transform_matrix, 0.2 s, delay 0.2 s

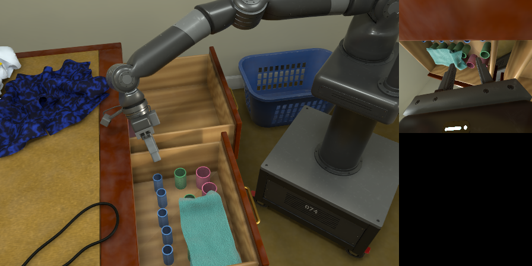R 392 687 185, -48 13 -87, 65 -61 -45, 48. Camera -87 1171 977, 39 -57 -73, -83 -56 0
matrix: 0.587 0.650 -0.482 0.392 0.782 -0.610 0.129 0.687 -0.211 -0.452 -0.867 0.185; gripper: 0.048

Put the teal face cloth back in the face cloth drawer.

matrix: 0.650 0.712 -0.266 0.326 0.746 -0.664 0.044 0.704 -0.145 -0.227 -0.963 0.179; gripper: 0.044
